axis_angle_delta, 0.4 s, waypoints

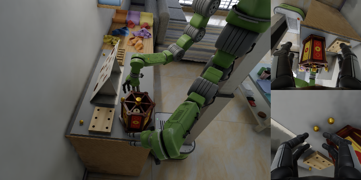R 470 73 886, 11 12 -99, -71 70 0, 38, tips 18 -27 146, 18 27 146, -18 26 146, -18 -26 146. L 383 436 1005, 11 -48 -87, 97 23 0, 126, tips 18 74 147, 18 -74 147, -18 -74 147, -18 74 147. Base. Camera 475 736 1645, -4 -68 -74, -100 -3 8

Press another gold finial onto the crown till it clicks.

right position: 0.0 0.2 -1.0; rotation: 0.17 -0.30 0.94 0.6; gripper: 3.8; thumb: 0.0 0.0 0.0; index: 0.0 0.0 0.0; middle: 0.0 0.0 0.0; ring: 0.0 0.0 0.0
left position: 0.0 0.0 0.0; rotation: 0.20 -0.74 -0.64 0.7; thumb: 0.0 0.1 0.0; index: 0.0 0.0 0.0; middle: 0.0 0.0 0.0; ring: 0.0 0.0 0.0
base: 0.0 0.1 0.0
